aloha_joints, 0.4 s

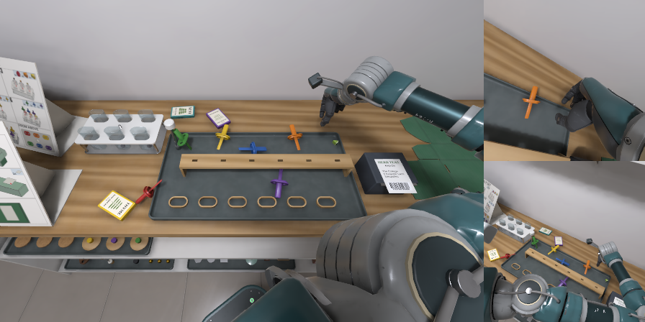R joints 106 109 -111 113 -123 62 -125, 378 -537 1012, 0 7 -100, 74 -67 -5, 13, tips 16 27 124, 15 66 125, 7 43 74, -10 40 66, -22 39 59. Torso joints 770. Base. Head -34 54. Camera 111 -47 1481, 48 -33 -82, -57 -82 0
[1.845, 1.908, -1.941, 1.965, -2.145, 1.081, -2.184, 0.13, 0.016, 0.027, 0.124, 0.015, 0.066, 0.125, 0.007, 0.043, 0.074, -0.010, 0.040, 0.066, -0.022, 0.039, 0.059, 0.770, 0.000, 0.000, 0.000, -0.601, 0.950]

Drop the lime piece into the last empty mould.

[1.801, 2.020, -1.988, 1.857, -2.155, 0.885, -2.381, 0.14, 0.016, 0.026, 0.124, 0.015, 0.066, 0.125, 0.006, 0.043, 0.074, -0.010, 0.040, 0.066, -0.021, 0.039, 0.059, 0.767, 0.000, 0.000, 0.000, -0.601, 0.950]
